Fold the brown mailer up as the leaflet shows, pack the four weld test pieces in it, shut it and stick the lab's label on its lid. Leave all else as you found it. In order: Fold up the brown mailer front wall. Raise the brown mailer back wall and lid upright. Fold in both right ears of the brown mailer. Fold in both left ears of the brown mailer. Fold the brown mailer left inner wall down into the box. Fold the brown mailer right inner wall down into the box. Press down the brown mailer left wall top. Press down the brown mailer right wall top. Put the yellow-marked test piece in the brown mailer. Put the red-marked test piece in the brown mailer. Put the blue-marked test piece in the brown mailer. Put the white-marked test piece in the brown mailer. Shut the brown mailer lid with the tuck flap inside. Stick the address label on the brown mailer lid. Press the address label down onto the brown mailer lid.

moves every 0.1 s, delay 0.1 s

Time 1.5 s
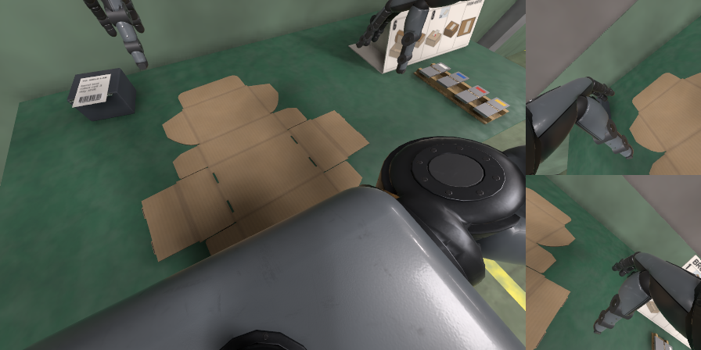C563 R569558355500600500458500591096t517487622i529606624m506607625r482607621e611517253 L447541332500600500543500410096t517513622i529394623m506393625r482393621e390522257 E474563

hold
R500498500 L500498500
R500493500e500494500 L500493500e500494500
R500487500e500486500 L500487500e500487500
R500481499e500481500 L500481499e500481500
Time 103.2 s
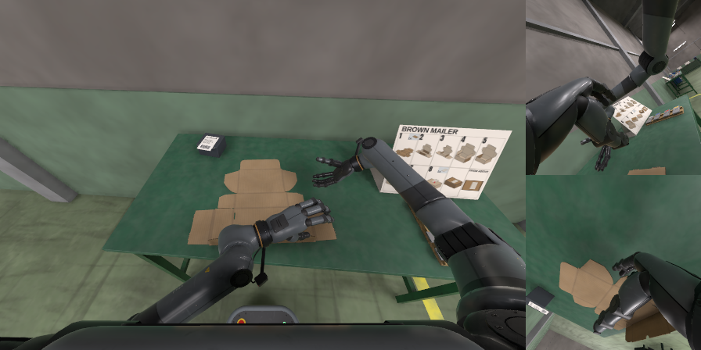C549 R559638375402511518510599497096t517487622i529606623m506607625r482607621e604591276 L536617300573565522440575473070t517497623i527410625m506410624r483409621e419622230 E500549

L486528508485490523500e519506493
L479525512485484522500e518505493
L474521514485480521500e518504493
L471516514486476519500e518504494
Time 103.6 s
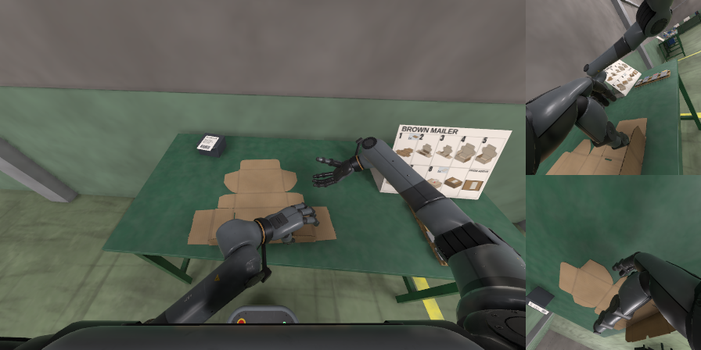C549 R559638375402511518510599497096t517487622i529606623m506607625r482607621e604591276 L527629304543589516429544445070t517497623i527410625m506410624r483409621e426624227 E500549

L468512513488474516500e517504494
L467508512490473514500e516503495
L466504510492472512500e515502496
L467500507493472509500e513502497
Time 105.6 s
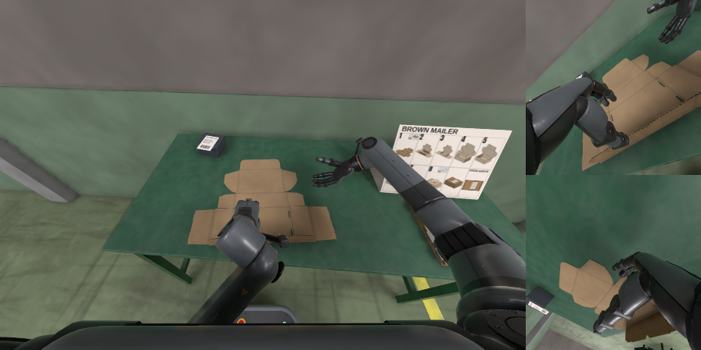C549 R559638375402511518510599497096t517487622i529606623m506607625r482607621e604591276 L493630310500600509503509400070t517496623i527410625m506410624r483409621e440626223 E500549

hold
L500500499
hold
L500501499t500497500i500501500m500502500r500503500e496500502
R498503498 L500511497t500491500i499507500m500508500r501508500e486499501
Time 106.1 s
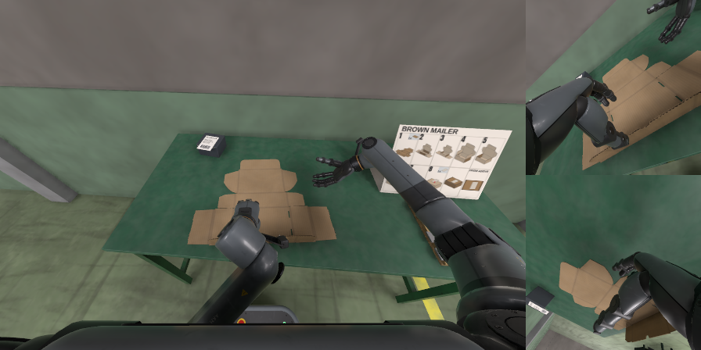C549 R559638375402511518510599497096t517487622i529606623m506607625r482607621e604591276 L493630310500600509503509400069t517496623i527411625m506410624r484410621e439626223 E500549

R495508496500499498500 L500522495t500487500i499511500m500512500r501513500
R493510496500499497500 L499527493t500488500i499511500m500512500r501512500
R493509496500499497500 L499527492t500498500i500501500m500501500r500505500
R493509495499499498500 L500523495t501489499i500505499m500502499r500504500
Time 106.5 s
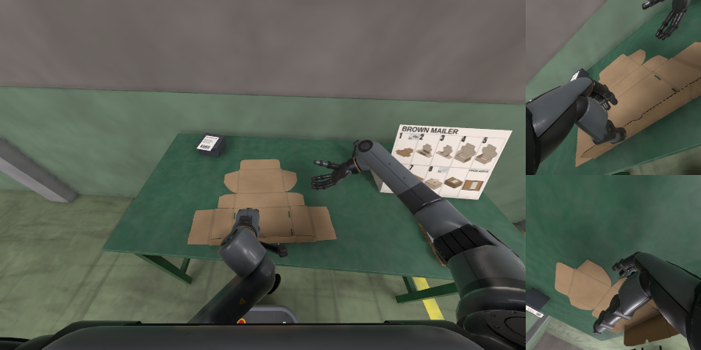C549 R556642373402514517514599497096t517487622i529606623m506607625r482607621e604592275 L493641307500600509502509400046t517484623i526421625m506422625r485423621e433624218 E500549

R493510495499499498500 L501519498t500499500i500504500m500503500e492497497
R494511496500499497500 L501516500t499500500i500501500m500501500
R494510496500499497500 L500516499t500490499i499507500m500505500
R493509496499499497500 L500516499t499500500i500501500m500501500
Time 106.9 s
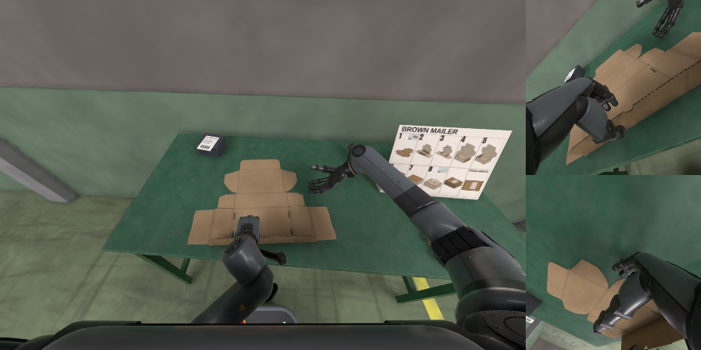C549 R553647371403518515517598497096t517487622i529606623m506607625r482607621e603593275 L493649307500600509503509400041t517481623i526424625m506423624r485425621e431623217 E500549

R493509496 L500515499t501495500i500504500m500502500
R495506497500500499500 L500509499t500505501i500498500
R499503498500500499500
L500500500
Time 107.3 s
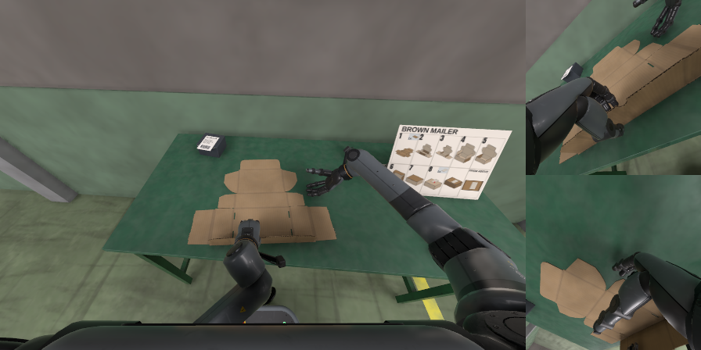C549 R551649370403520514520598496096t517487622i529606623m506607625r482607621e602594275 L493653306500600509503509400038t517480624i526426625m506425624r485425621e430623216 E500549

Lt500502500
Lt500497500i500502500m500502500r500502500
Lt500494500i500505500m500505500r500505500
hold
Lt500495500i500505500m500505500r500505500
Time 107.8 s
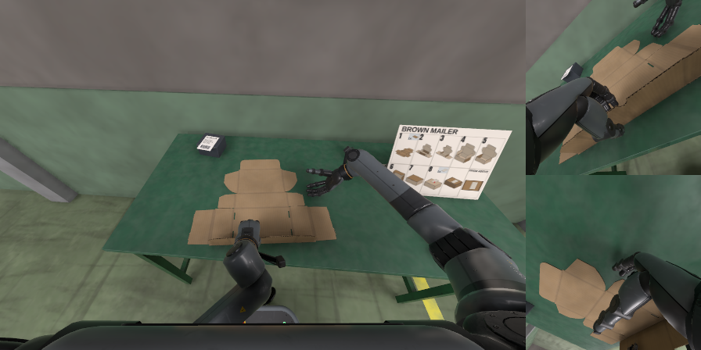C549 R552649370403520514520598496096t517487622i529606623m506607625r482607621e602594275 L493653306500600509503509400031t517476624i526429625m506429624r485429621e430623216 E500549

Lt500495500i500505500m500505500r500505500
Li500505500
Lt500496500i500505500m500505500r500505500
Lt500495500i500505500m500505500r500505500
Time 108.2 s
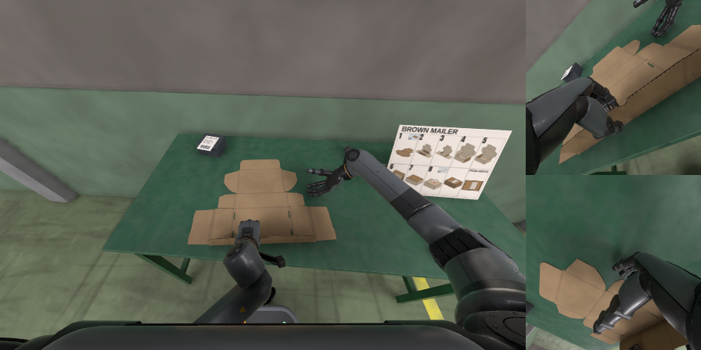C549 R552649370403520514520598496096t517487622i529606623m506607625r482607621e602594275 L493653307500600509503509400021t517472624i525434625m506434624r486434621e430623216 E500549

Lt500495500i500505500
Lt500495500i499505500m500505500r500505500
Lt500495500i499506500m500505500r500505500
Lt500495500i499506500m500505500r500505500
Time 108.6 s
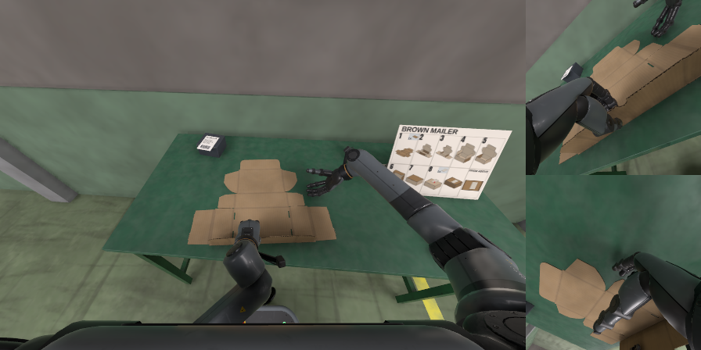C549 R552649370403520514520598496096t517487622i529606623m506607625r482607621e602594275 L493653307500600509503509400009t517466624i525440625m506440624r486440621e430623216 E500549

Lt500495500i499506500m500505500r500505500
Lt500495500i499506500m500505500r500505500
Lt500495500m500505500r500505500
Lt500498499i500503499m500503500r500505500
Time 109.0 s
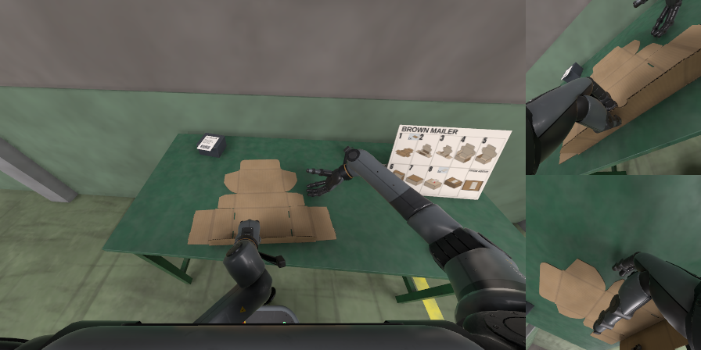C549 R552649370403520514520598496096t517487622i529606623m506607625r482607621e602594275 L493653307500600509503509400000t517462625i524446626m506445625r487445621e430623216 E500549

Lt501491497i500506498m500501499r501506500
Lt502482493i499509496m500502498r500502499
Lt503476490i499512495m500504497r500504498
Lr500504498
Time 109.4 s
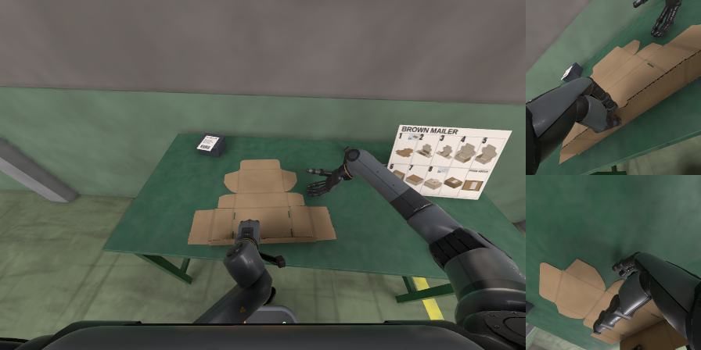C549 R552649370403520514520598496096t517487622i529606623m506607625r482607621e602594275 L493653306500600509502509400000t517461624i524447625m506446624r487447621e430623216 E500549

Li499513495r500504498e486500515
Le472499531
Lt503478491e468496539
R499500501 Le470492541
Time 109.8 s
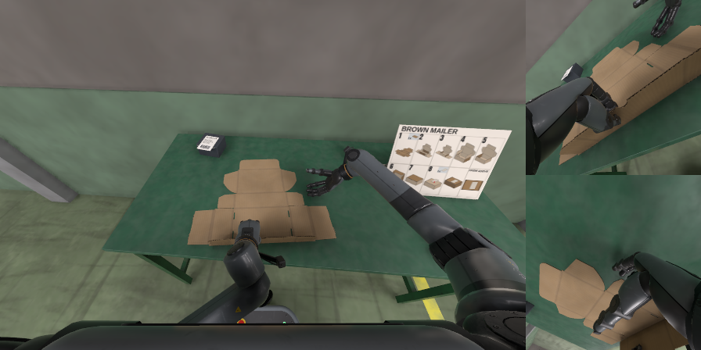C549 R552649370403520514520598496096t517487622i529606623m506607625r482607621e602594275 L493653307500600509502509400000t517461624i524447625m506446624r487447621e420622227 E500549

Le473489541
Le476487542
Le479485542
Le483483541
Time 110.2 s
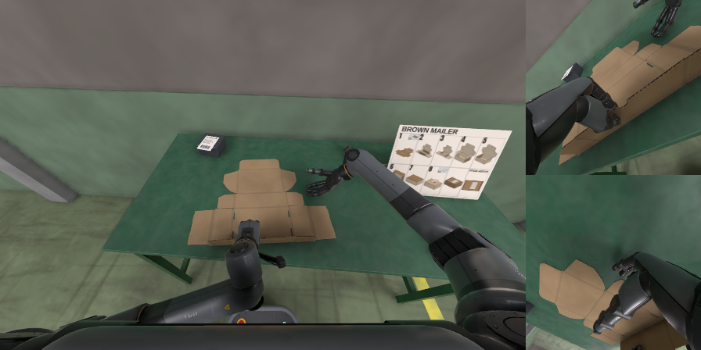C549 R551649370403520514520598496096t517487622i529606623m506607625r482607621e602594275 L493653306500600509502509400000t517461624i524447625m506446624r487447621e409617245 E500549

Le486481541
Le488479540
Le491478539
Le494476539
